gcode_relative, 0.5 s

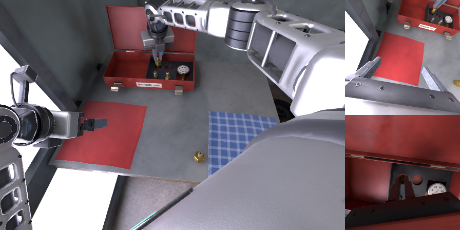R 635 -314 71, 25 -7 -97, -29 -96 0, 11. L 416 31 153, 45 -35 -82, -61 -79 0, 110. Base. Head -33 55. Camera 101 -39 502, 48 -31 -82, -54 -84 0

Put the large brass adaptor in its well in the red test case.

T1 G91 G1 X0.0 Y4.4 Z-8.2 A-0.4 B0.3 C0.0 S7.9
